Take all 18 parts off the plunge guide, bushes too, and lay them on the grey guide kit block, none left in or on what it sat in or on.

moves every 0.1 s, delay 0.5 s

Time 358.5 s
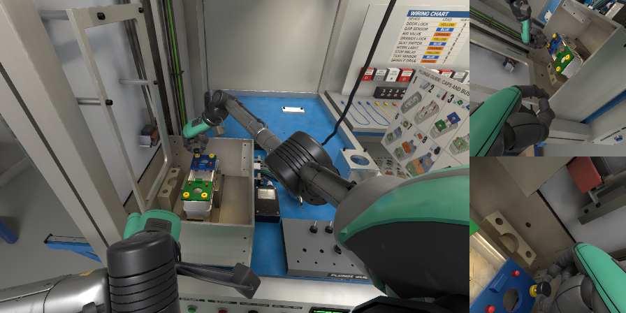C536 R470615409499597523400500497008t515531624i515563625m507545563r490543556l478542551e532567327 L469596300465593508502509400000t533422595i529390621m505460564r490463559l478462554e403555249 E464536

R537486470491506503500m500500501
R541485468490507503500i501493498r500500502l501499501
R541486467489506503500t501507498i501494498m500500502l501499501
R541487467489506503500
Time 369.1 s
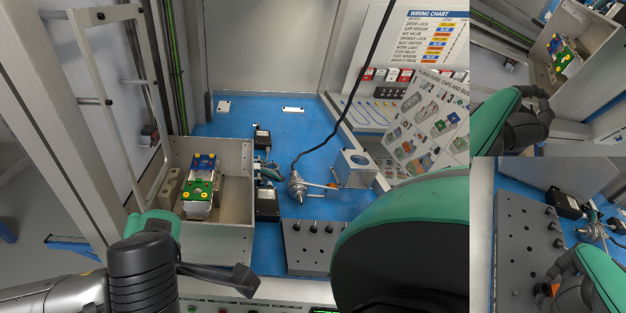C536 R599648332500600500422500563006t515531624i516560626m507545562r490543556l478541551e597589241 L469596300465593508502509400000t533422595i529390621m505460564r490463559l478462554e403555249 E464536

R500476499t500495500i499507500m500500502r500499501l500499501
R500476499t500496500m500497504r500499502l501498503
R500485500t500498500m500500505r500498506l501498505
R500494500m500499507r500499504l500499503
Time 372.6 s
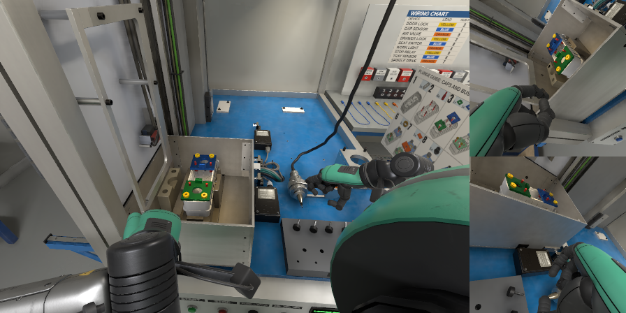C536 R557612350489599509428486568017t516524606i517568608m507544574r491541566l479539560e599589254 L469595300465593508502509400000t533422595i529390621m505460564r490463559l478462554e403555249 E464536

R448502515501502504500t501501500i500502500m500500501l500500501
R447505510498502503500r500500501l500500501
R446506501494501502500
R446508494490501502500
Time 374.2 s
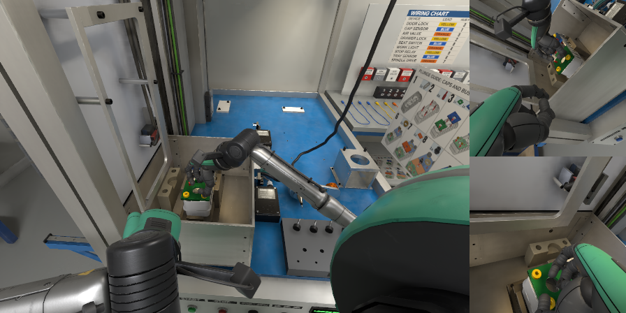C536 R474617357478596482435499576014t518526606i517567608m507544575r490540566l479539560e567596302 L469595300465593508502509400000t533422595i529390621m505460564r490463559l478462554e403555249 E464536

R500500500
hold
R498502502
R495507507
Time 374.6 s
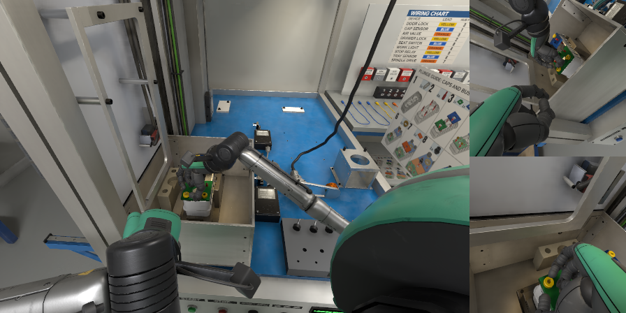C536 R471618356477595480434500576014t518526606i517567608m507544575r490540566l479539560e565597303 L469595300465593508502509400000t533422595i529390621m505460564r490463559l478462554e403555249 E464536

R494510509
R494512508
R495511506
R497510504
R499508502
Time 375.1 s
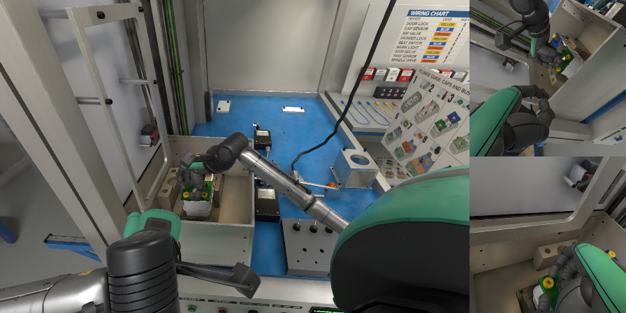C536 R470619357477595480434500576014t518526606i517567608m507544575r490540566l479539560e564597303 L469595300465593508502509400000t533422595i529390621m505460564r490463559l478462554e403555249 E464536

R500504500
hold
hold
hold
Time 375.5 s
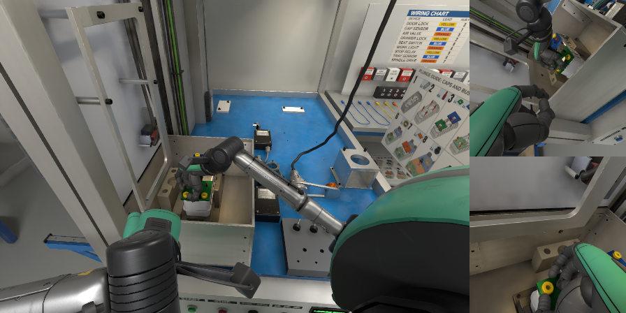C536 R468625360477595480434500576014t518526606i517567608m507544575r490540566l479539560e562598303 L469595300465593508502509400000t533422595i529390621m505460564r490463559l478462554e403555249 E464536

Rt500505500i501495500
hold
Ri500495500
Ri500495500
Rt500501500i500495500
Rt500502500i500498500
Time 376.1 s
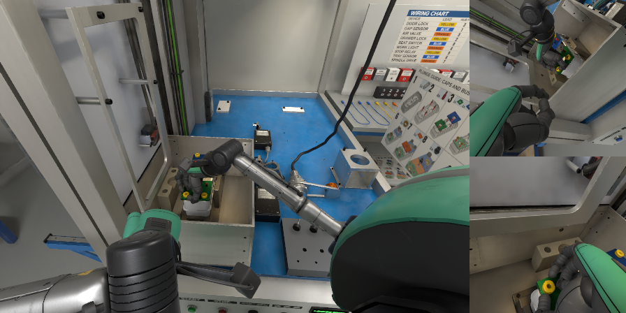C536 R468625360477595480435500576013t518527606i518566608m507544575r490540566l479539560e562598303 L469595300465593508502509400000t533422595i529390621m505460564r490463559l478462554e403555249 E464536

Rt500500499i500499499m500500499
Rt500502498i501498498m500500497r500500497l500500497
Rl501500497
Rt500504499i500496499m500500497r500500497
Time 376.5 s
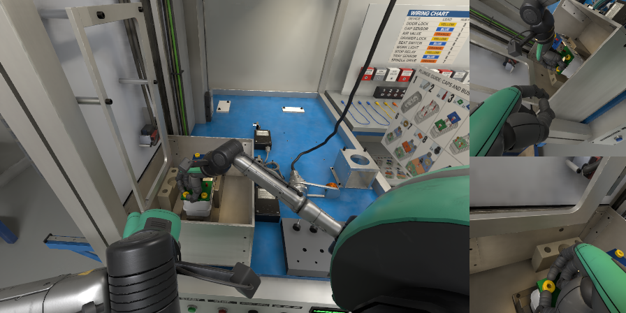C536 R468625360477595480434500576006t518531606i518561608m507544575r490540566l479539560e562598303 L469595300465593508502509400000t533422595i529390621m505460564r490463559l478462554e403555249 E464536

Ri500496499m500500497r500500497l501501498
Rm500500497l500500498
Ri501495498m500500497r500500497l500500498
R500499500m500500497r500500497l500500498
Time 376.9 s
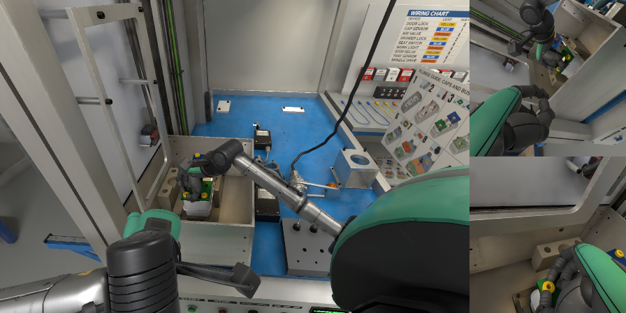C536 R468625360477595480434500576005t518532606i518560607m507544573r490540564l478539558e562598303 L469595300465593508502509400000t533422595i529390621m505460564r490463559l478462554e403555249 E464536

R500495500
R500491500m500500497r500501498l500501498
R500489500
R504487500500499500500
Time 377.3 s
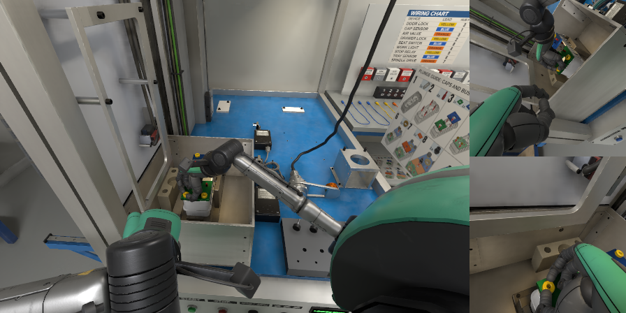C536 R468625360477595480434500576004t518532606i518560608m507544569r490540561l479540555e562598303 L469595300465593508502509400000t533422595i529390621m505460564r490463559l478462554e403555249 E464536

R510484501500497499500m500501499r500502499l500501499
R521483503501494498500
R532483504502490498500
R541482506503487497500
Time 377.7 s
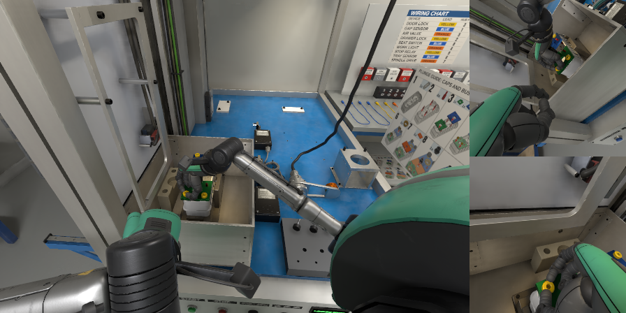C536 R468623360477595480434500576004t518532606i518560608m507544565r490541558l478540553e562597304 L469595300465593508502509400000t533422595i529390621m505460564r490463559l478462554e403555249 E464536

R546480506503485496500
R549481506503484496500
R550485506503483497500
R551489506503484497500
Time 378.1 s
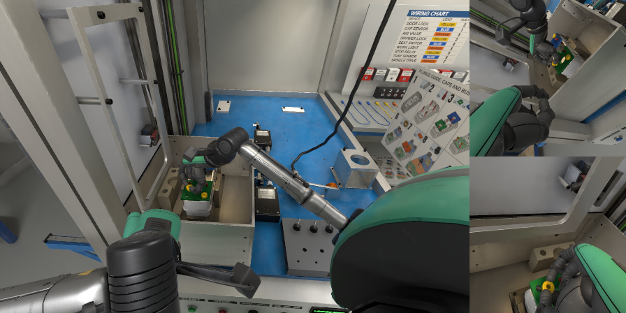C536 R474616361480596480430500571005t518532606i518560608m507545564r490543557l478541552e568593306 L469595300465593508502509400000t533422595i529390621m505460564r490463559l478462554e403555249 E464536

R552494506504484497500
R551498504503489497500
R547500500501497498500e520497482
R543500495499506499500e517505475
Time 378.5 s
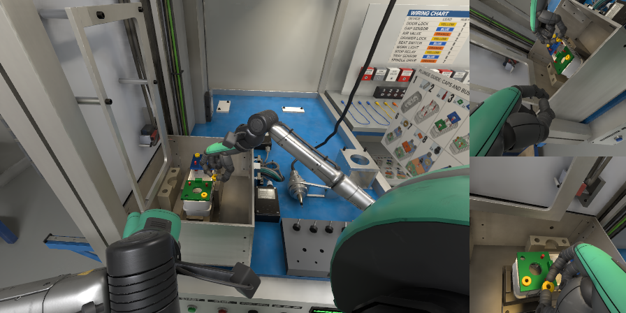C536 R495608363489598481416501554005t518532606i518560608m507545564r490543557l478541552e581585306 L469595300465593508502509400000t533422595i529390621m505460564r490463559l478462554e403555249 E464536

R540501491498513500500e516510469
R538504489498517501500
R537507487498519501500
R536510488498519500500
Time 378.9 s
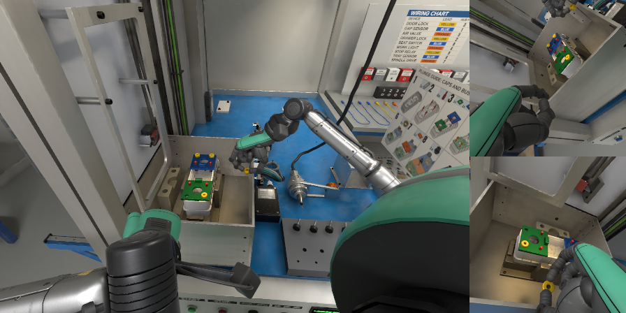C536 R517606365496599485407502537005t518532606i518560608m507545564r490543557l478541552e591581300 L469595300465593508502509400000t533422595i529390621m505460564r490463559l478462554e403555249 E464536

R534513489498519501500
R532516489498519501500
R532518489499519501500
R532519489499519502500
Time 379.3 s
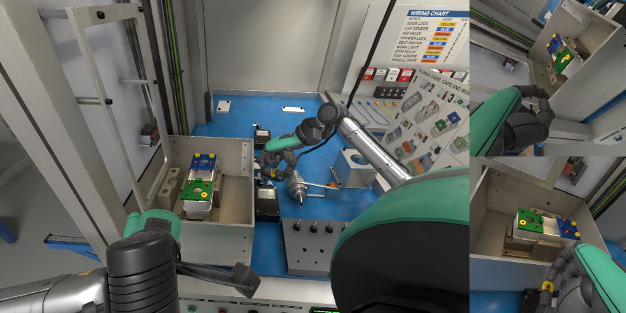C536 R534606361491599485416501555005t518532606i518560608m507545564r490543557l478541552e596587285 L469595300465593508502509400000t533422595i529390621m505460564r490463559l478462554e403555249 E464536

R531520489499519502500
R531521489499519502500
R531520489499519502500
R531520489500518501500
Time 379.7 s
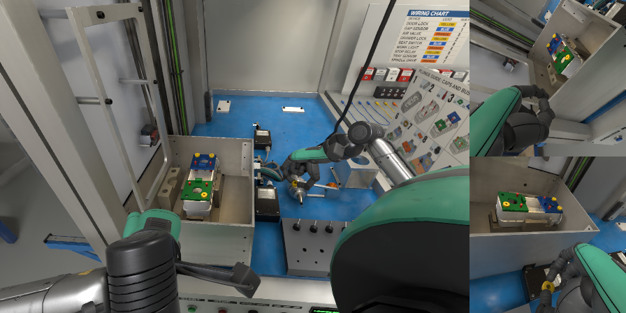C536 R548612356485598487435500576005t518532606i518560608m507545564r490543557l478541552e596593268 L469595300465593508502509400000t533422595i529390621m505460564r490463559l478462554e403555249 E464536

R530520489500518501500
R531520489499518502500
R531520489499518502500
R530520489499518502500e491498476
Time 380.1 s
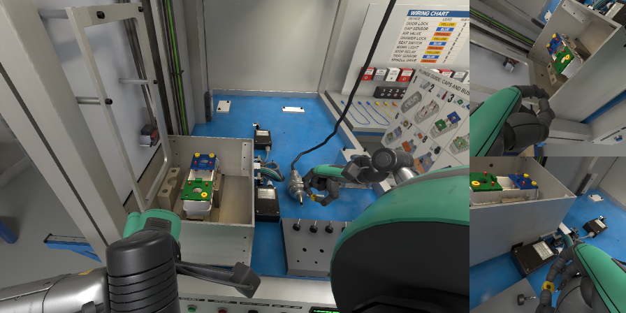C536 R561621351478597491459499591005t518532607i518560608m507545564r490543557l478541552e591597252 L469595300465593508502509400000t533422595i529390621m505460564r490463559l478462554e403555249 E464536

R530520489500519502500e497493477
R529519489500518501500e495495480
R526518490499516501500
R520515492500514501500
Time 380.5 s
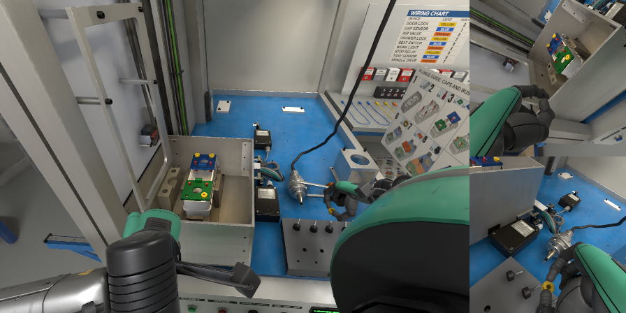C536 R574629346473596497486499599005t518532607i518560608m507545564r490543557l478541552e585599241 L469595300465593508502509400000t533422595i529390621m505460564r490463559l478462554e403555249 E464536

R515514495500511501500
R510514496500507501500
R506514498500503500500
R504516499e501500500
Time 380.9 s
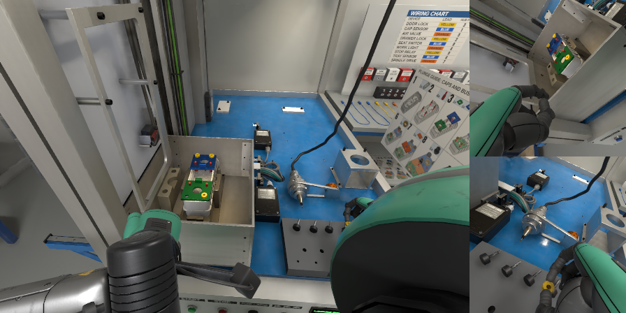C536 R587638342471596504513499599005t518532607i518560608m507545564r490543557l478541552e582598233 L469595300465593508502509400000t533422595i529390621m505460564r490463559l478462554e403555249 E464536

R502516500e507495499
R500516499e509493499
R500515499e508494499
R500511500e505497500
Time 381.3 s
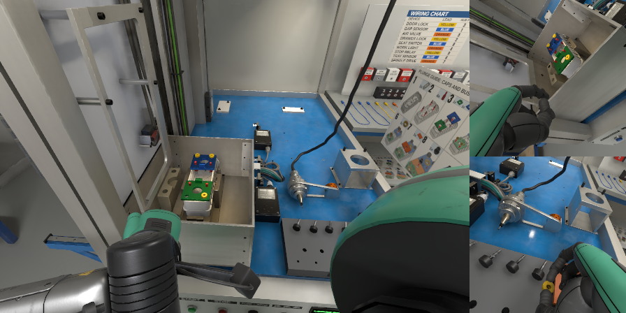C536 R593645339470595509527500596005t518532607i518560608m507545564r490543557l478541552e579599231 L469595300465593508502509400000t533422595i529390621m505460564r490463559l478462554e403555249 E464536

R500505500e502499500
hold
hold
R500500500t500501500i500497499
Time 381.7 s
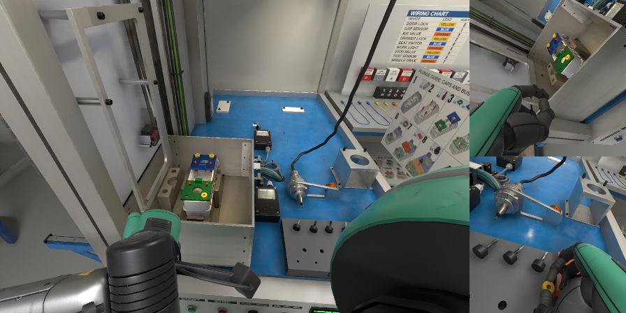C536 R594652339470595508527500596005t518532607i518560608m507545564r490543557l478541552e582597230 L469595300465593508502509400000t533422595i529390621m505460564r490463559l478462554e403555249 E464536

R500499500t500500501i500499500
Rt500499500i500501500
R500497500t500498500i500502500
R500490500t500497500i500503499
R499481500t500496500i500505500m500500501r500500501l500500501
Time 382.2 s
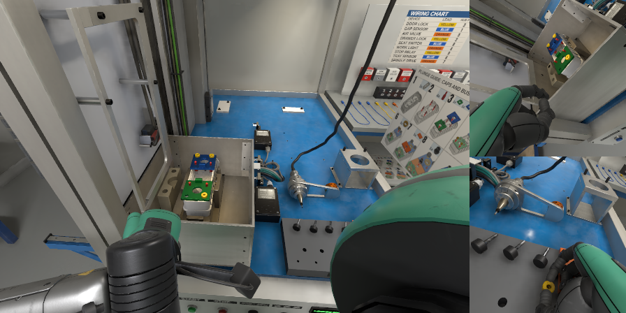C536 R594653339470595509527500596005t518532606i518560608m507545564r490543557l478541552e583596231 L469595300465593508502509400000t533422595i529390621m505460564r490463559l478462554e403555249 E464536

R493472502501498500500i499506500m500499505r500500503l500500503
R486467505501495501500i499504500m500499507r500498506l501498505
R474467509502490501500m500499507r500499504l500499503
R462470513504486501500m500500505r499500503
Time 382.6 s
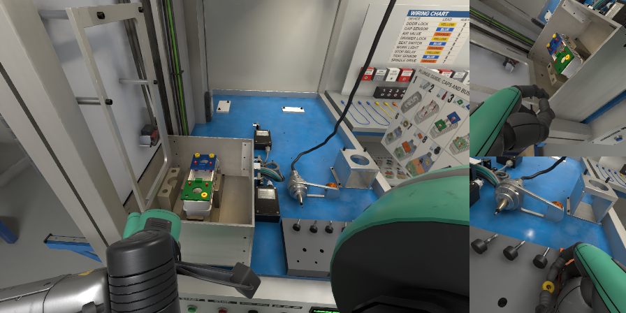C536 R594652339470595508527500596007t518531607i518561608m507545564r490543557l478541552e583596230 L469595300465593508502509400000t533422595i529390621m505460564r490463559l478462554e403555249 E464536

R458472515505485501500r500500502l500500502
R457472515505484501500r500500502
R457472515504484501500m500500501
R457472515504484502500r500499501l501500501
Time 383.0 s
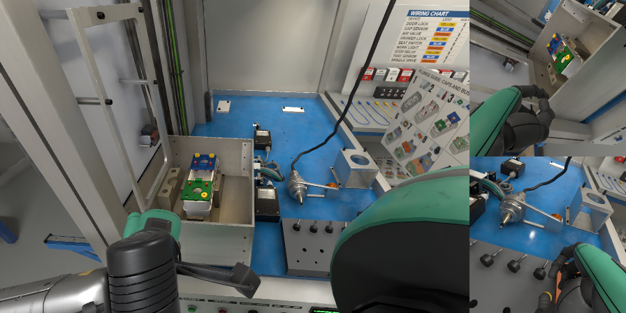C536 R589640341470595508522499598013t518527607i517567608m507544570r490541562l478540556e586594230 L469595300465593508502509400000t533422595i529390621m505460564r490463559l478462554e403555249 E464536

R458472515505484502500r500499501
R458472515505484501500r500499501
R457473515505485501500l500499501
R457474515504484501500r500500501
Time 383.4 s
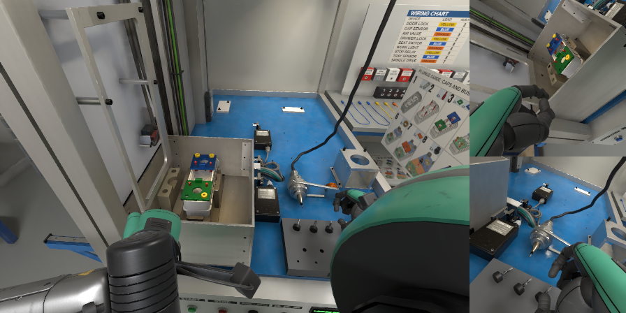C536 R571628347467594507499492600013t518527607i517567608m507544573r490541564l478540558e590594237 L469595300465593508502509400000t533422595i529390621m505460564r490463559l478462554e403555249 E464536

R456477516504484502500
R454482517505484502500
R452489516504484503500
R451494514504485503500
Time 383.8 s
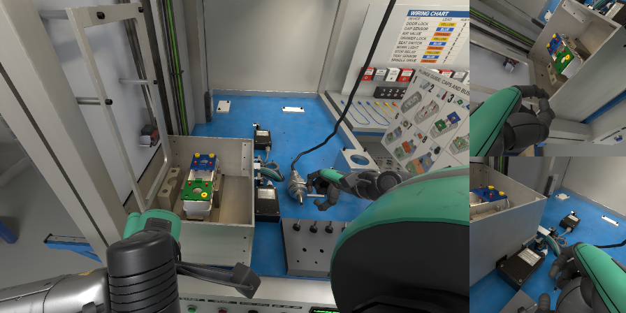C536 R552616354464593505475485596013t518527607i517567608m507544574r490540565l479540559e594594251 L469595300465593508502509400000t533422595i529390621m505460564r490463559l478462554e403555249 E464536

R454497510504485500500
R459499504503485497500
R463499499503485494500
R466499495503485492500
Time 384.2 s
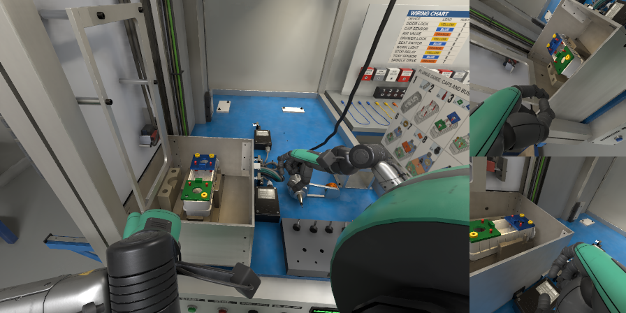C536 R532607361462592502453479586013t518527607i517567608m507544574r490540566l478539559e595593269 L469595300465593508502509400000t533422595i529390621m505460564r490463559l478462554e403555249 E464536

R469501493502485491500
R470503492502485491500
R471507492504485491500
R471510492505485490500
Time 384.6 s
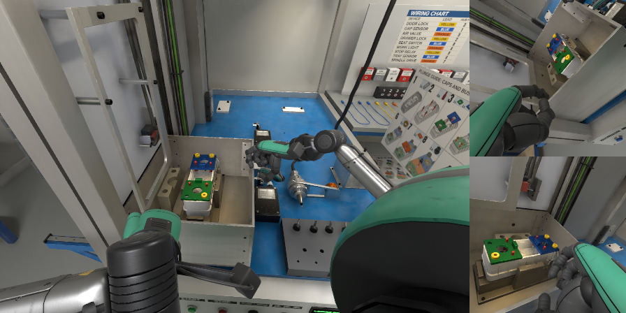C536 R513606365464593497434477572013t518527607i517567608m507544574r490540566l478539559e593589285 L469595300465593508502509400000t533422595i529390621m505460564r490463559l478462554e403555249 E464536

R473514493505486491500
R475516493504487492500
R479516494504488493500
R483513495504490494500
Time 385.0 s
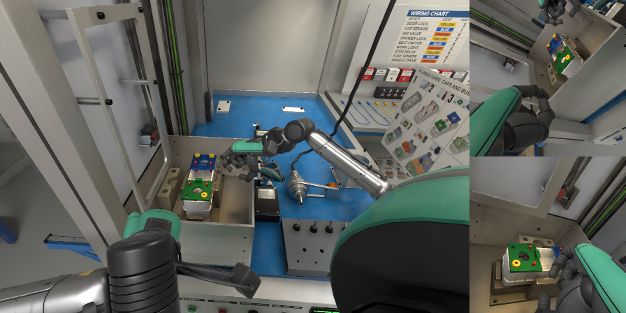C536 R501607362479598493417486554013t518527607i517567608m507544574r490540566l478539559e590583299 L469595300465593508502509400000t533422595i529390621m505460564r490463559l478462554e403555249 E464536

R488509496503493496500
R492506497502495498500
R496503499
hold
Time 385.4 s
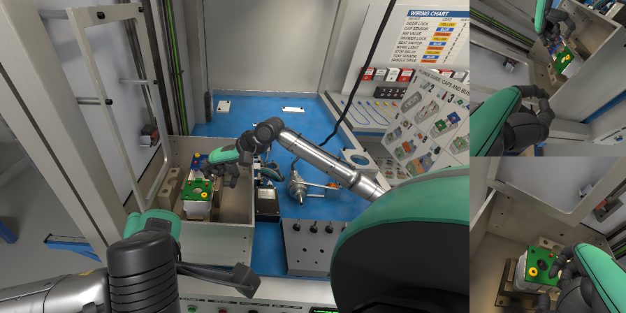C536 R490614359494600496406496534013t518527607i517567608m507544574r490540566l478539559e581584307 L469595300465593508502509400000t533422595i529390621m505460564r490463559l478462554e403555249 E464536

hold
R500500499
R499501500
R496505502
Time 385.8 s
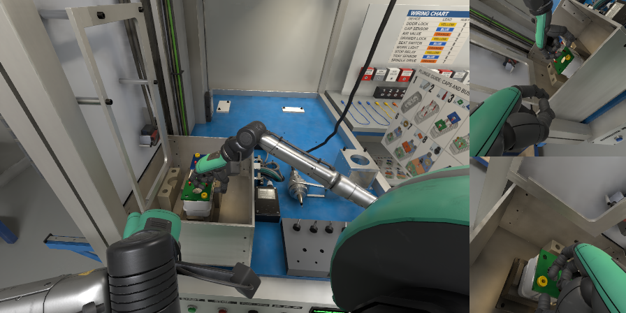C536 R485618358500600500403500524013t518527607i517567608m507544574r490540566l478539559e577585308 L469595300465593508502509400000t533422595i529390621m505460564r490463559l478462554e403555249 E464536

R492509504
R492512505
R493512504
R496511502
R498509501
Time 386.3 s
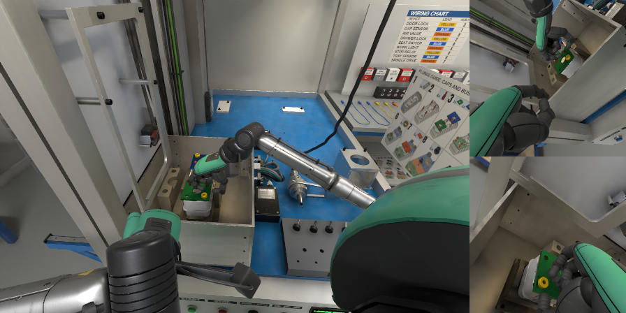C536 R484619358500600500403500524013t518527607i517567608m507544574r490540566l478539559e576586308 L469595300465593508502509400000t533422595i529390621m505460564r490463559l478462554e403555249 E464536

R499506500
hold
R500500499500500499500
hold
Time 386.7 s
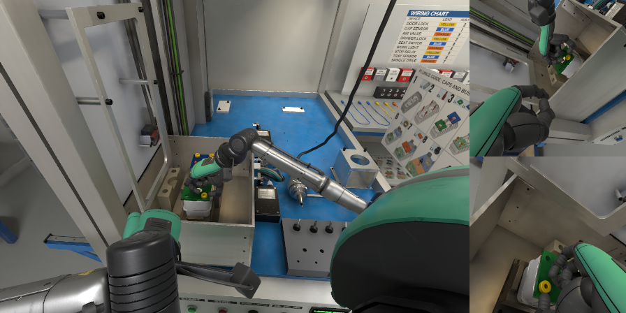C536 R482624360500600500403500524013t518527607i517567608m507544574r490540566l478539559e573588309 L469595300465593508502509400000t533422595i529390621m505460564r490463559l478462554e403555249 E464536

hold
Rt500503500i501497500
Rt500505500i501495500
hold
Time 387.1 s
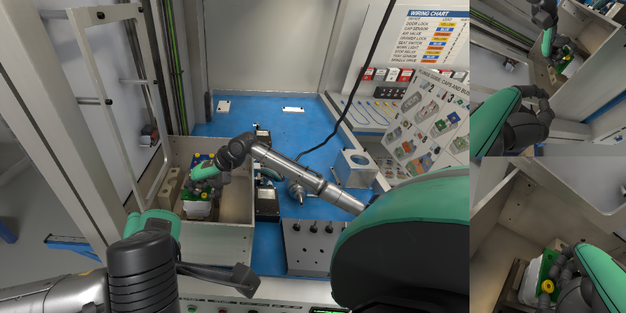C536 R481626360500600500403500525013t518527607i517567608m507544574r490540566l478539559e572588308 L469595300465593508502509400000t533422595i529390621m505460564r490463559l478462554e403555249 E464536

Ri500495500
Ri500495500
Rt500497499i500499500
Rt500500498i500499498m500500499r500500499
Rt500502498i500498498m500500497r500500497l501500497
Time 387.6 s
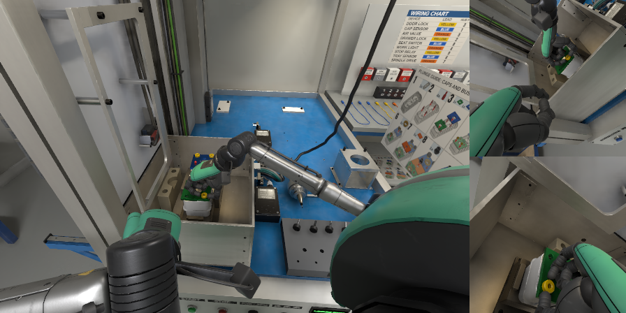C536 R481626360500600500403500524007t518531607i518563608m507544574r490540566l478539559e572588309 L469595300465593508502509400000t533422595i529390621m505460564r490463559l478462554e403555249 E464536

hold
Rt500503499i500497499m500500497r500500497
Ri501496499m500500497r500500497l501500498
Rm500500497l500500498
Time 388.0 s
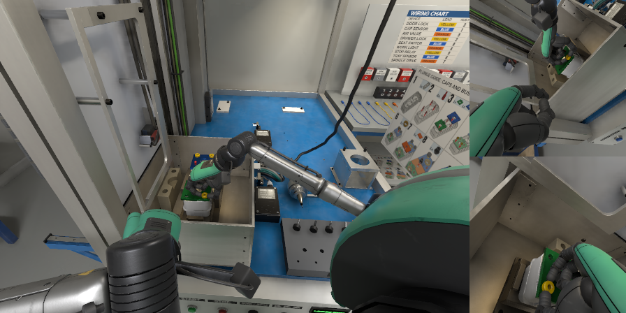C536 R481626360501600500403501524007t518530606i518561607m507544574r490540566l478539559e572588309 L469595300465593508502509400000t533422595i529390621m505460564r490463559l478462554e403555249 E464536

Rt500501499i501497499m500500497r500500497l500501498
R500499500i500497499r500501498
R500496500
R500493500
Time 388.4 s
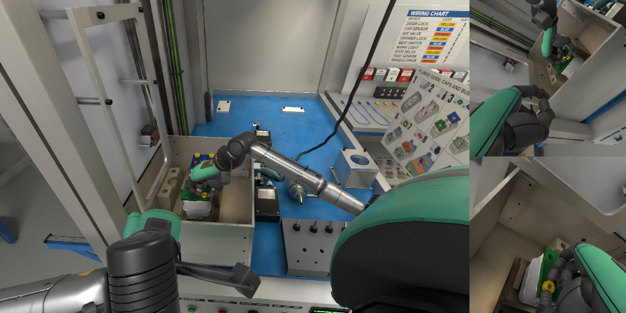C536 R481626360500600500403500524005t518532606i518561607m507544570r490540562l479539556e572588309 L469595300465593508502509400000t533422595i529390621m505460564r490463559l478462554e403555249 E464536

R500489500m500500501r500501501
R501486500
R508483501499502501500
R516479503498504502500
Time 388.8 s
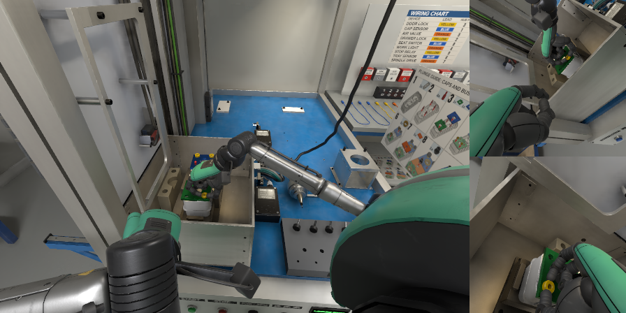C536 R481625360501600500403501524005t518532606i518561608m507544567r490541560l479540554e572588309 L469595300465593508502509400000t533422595i529390621m505460564r490463559l478462554e403555249 E464536

R528476506497506503500
R538474508497508504500
R546477508496510505500
R551482508496511505500t500501500e535486479
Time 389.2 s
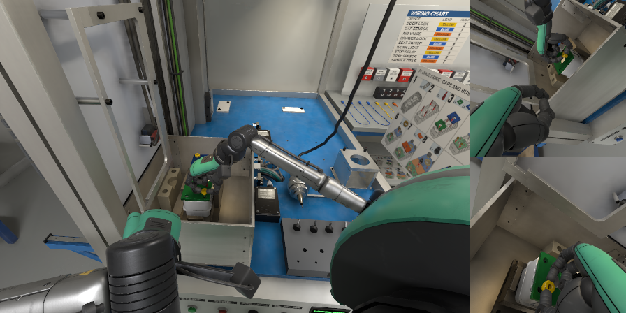C536 R483619360500600500403500526005t518532606i518561608m507544568r490542560l479540554e574586309 L469595300465593508502509400000t533422595i529390621m505460564r490463559l478462554e403555249 E464536

R555490507496511505500i501496498m500500499r499500499e530494473
R556497504496511504500t500502499i501495498r499500498l500501499e524504467
R552500496497514502500t500503498m500501498
R549501488499517499500m500501498r500501498l500501499
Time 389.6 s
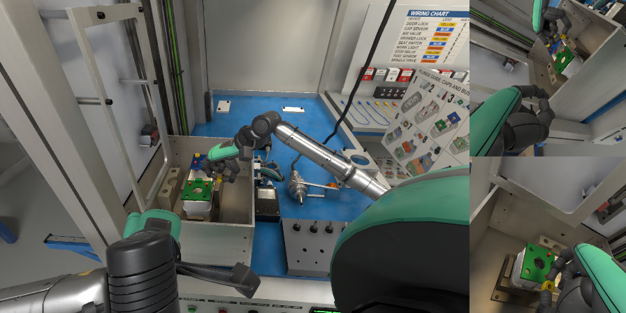C536 R498609363493600496407495537005t518532606i518561608m507544568r490542561l479540554e587580305 L469595300465593508502509400000t533422595i529390621m505460564r490463559l478462554e403555249 E464536

R548504481500519497500
R547507478500519497500l500500499
R545511477500520497500
R542516478499520496500
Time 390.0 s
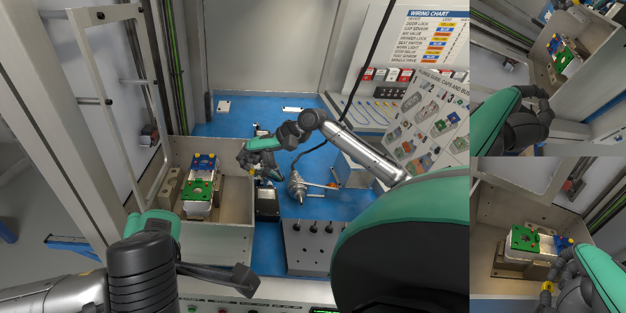C536 R521606364485599493416491554005t518532607i518560608m507544567r490542559l478541553e597581291 L469595300465593508502509400000t533422595i529390621m505460564r490463559l478462554e403555249 E464536

R541520479498519497500
R540522479498519497500
R540523479498520497500
R541524479499520497500
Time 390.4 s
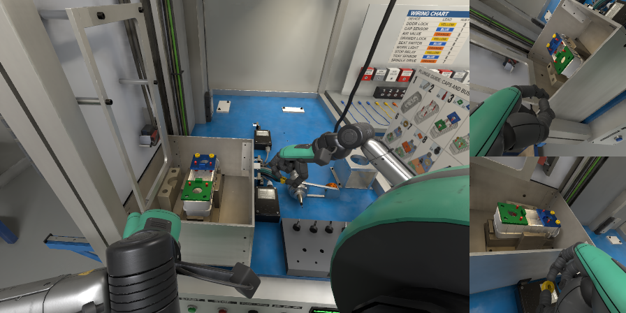C536 R541608355487599498435492575006t518532606i518560608m507545565r490543558l478541552e600588268 L469595300465593508502509400000t533422595i529390621m505460564r490463559l478462554e403555249 E464536

R541524478499519497500
R540523478499519497500
R540522479499520497500
R540522479499519497500m500500499
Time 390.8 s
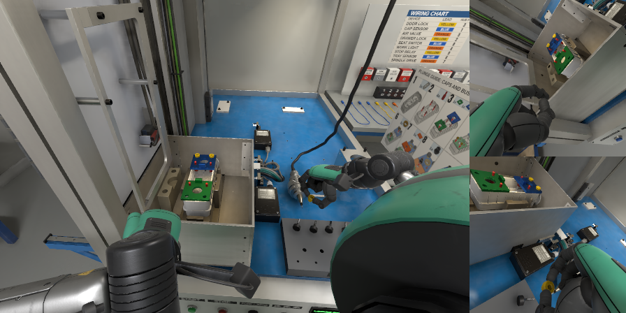C536 R558617345490600500459496591006t518532606i518560608m507545565r490543558l478541552e597590246 L469595300465593508502509400000t533422595i529390621m505460564r490463559l478462554e403555249 E464536

R539523479499519497500
R539523479499519497500
R538521481499518498500
R535519482499517498500e490497487
